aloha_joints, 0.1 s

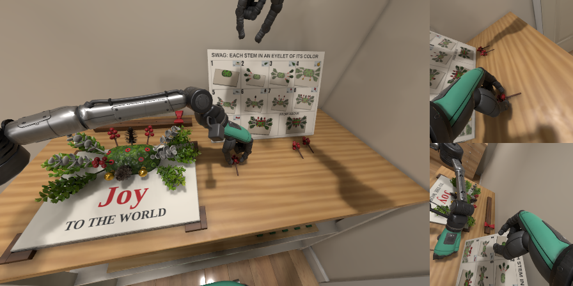R joints 132 42 -82 67 125 -86 -34, 593 -163 1124, 3 9 -100, 35 93 10, 12, tips 15 28 125, 15 65 126, 6 44 74, -10 40 66, -21 39 59. L joints 105 16 -91 89 105 -53 -16, 474 -144 828, -12 -4 -99, -8 100 -3, 11, tips 15 -28 124, 15 -65 126, 6 -44 74, -10 -40 66, -22 -39 59. Torso joints 131. Base. Head -10 28. Camera 213 -16 1167, 70 -15 -70, -17 -98 5
[1.827, 0.277, -1.585, 1.547, 1.840, -0.922, -0.284, 0.11, 0.015, -0.028, 0.124, 0.015, -0.065, 0.126, 0.006, -0.044, 0.074, -0.010, -0.040, 0.066, -0.022, -0.039, 0.059, 2.301, 0.727, -1.431, 1.164, 2.182, -1.497, -0.597, 0.12, 0.015, 0.028, 0.125, 0.015, 0.065, 0.126, 0.006, 0.044, 0.074, -0.010, 0.040, 0.066, -0.021, 0.039, 0.059, 0.131, 0.000, 0.000, 0.000, -0.175, 0.489]

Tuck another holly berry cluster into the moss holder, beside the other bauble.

[1.811, 0.280, -1.593, 1.559, 1.825, -0.907, -0.283, 0.12, 0.015, -0.028, 0.124, 0.015, -0.065, 0.126, 0.006, -0.043, 0.074, -0.010, -0.040, 0.066, -0.021, -0.039, 0.059, 2.301, 0.727, -1.431, 1.164, 2.182, -1.497, -0.597, 0.12, 0.015, 0.028, 0.125, 0.015, 0.066, 0.126, 0.006, 0.044, 0.074, -0.010, 0.040, 0.066, -0.021, 0.039, 0.059, 0.131, 0.000, 0.000, -0.001, -0.172, 0.489]
